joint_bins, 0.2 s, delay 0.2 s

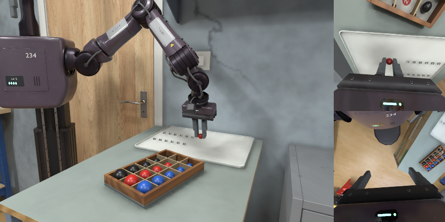R joints 158 11 -119 84 80 115 -42, 307 16 470, 0 0 -100, 0 100 0, 110. L joints -12 132 -37 95 -51 30 -118, 268 648 81, -22 14 -97, -55 -83 0, 18. Torso joints 736. Base. Camera 1054 442 336, -97 10 -21, 10 99 1

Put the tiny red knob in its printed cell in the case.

128 128 128 128 128 128 128 255 116 132 151 135 126 124 134 0 128 128 128 128
